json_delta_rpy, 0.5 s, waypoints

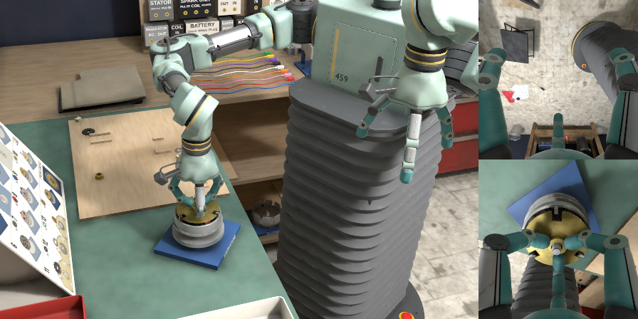R 532 -101 875, 1 0 -100, -59 -81 -1, 22, tips 0 -21 132, 15 9 132, -15 10 133. L 401 273 1133, 0 0 -100, 0 -100 0, 142, tips 0 82 147, 71 -41 147, -71 -41 147. Base. Camera 1159 589 1601, -62 -57 -54, -68 73 2

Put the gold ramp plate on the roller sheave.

{"right": {"position": {"x": -0.3, "y": -0.1, "z": -6.1}, "grip": 0.05, "thumb": {"thumb_x": 0.0, "thumb_y": 15.0, "thumb_z": -11.0}, "index": {"index_x": -14.9, "index_y": -9.1, "index_z": -11.0}, "middle": {"middle_x": 17.1, "middle_y": -13.0, "middle_z": -15.0}}, "left": {"position": {"x": -0.1, "y": 0.0, "z": 0.1}, "rotation": {"roll": 0.0, "pitch": -0.1, "yaw": 0.0}}}
